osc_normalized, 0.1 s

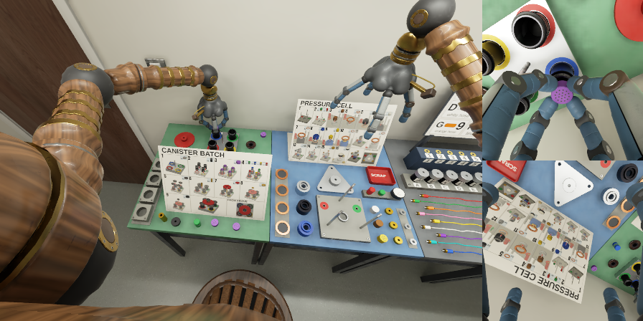R 751 -214 1235, 0 0 -100, 0 100 0, 195, tips 0 -110 179, 109 0 179, 0 109 179, -109 0 179. L 778 379 949, 0 0 -100, -47 88 0, 24, tips 0 22 179, 23 0 179, 1 -22 179, -21 0 179. Base. Camera 109 23 1720, 54 18 -82, 31 -95 0

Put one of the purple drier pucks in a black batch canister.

[0.000, 0.000, 0.000, 0.000, 0.000, 0.000, -1.00, 0.000, 0.000, 0.000, 0.000, 0.000, 0.000, 0.000, 0.000, 0.000, 0.000, 0.000, 0.000, -0.002, 0.001, -0.022, 0.000, 0.000, 0.000, 0.90, 0.000, 0.000, 0.000, 0.000, 0.000, 0.000, 0.000, 0.000, 0.000, 0.000, 0.000, 0.000, 0.000, 0.000, 0.000]
